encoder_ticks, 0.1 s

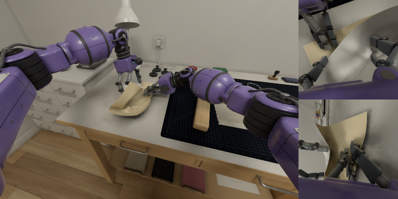R joints 107 30 -77 47 -38 46 18, 762 188 23, 9 84 -53, -6 -53 -85, 3. L joints 104 67 -64 69 -75 91 -69, 694 237 72, -7 -26 -96, -100 9 4, 128. Torso joints 394. Camera 197 23 429, 75 21 -63, 26 -96 0
3262,2391,1168,2579,1610,2568,2253,3,3226,2810,1325,2827,1190,3078,1264,128,394

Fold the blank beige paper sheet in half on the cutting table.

3252,2381,1171,2566,1610,2566,2241,7,3225,2809,1325,2825,1190,3079,1262,127,394
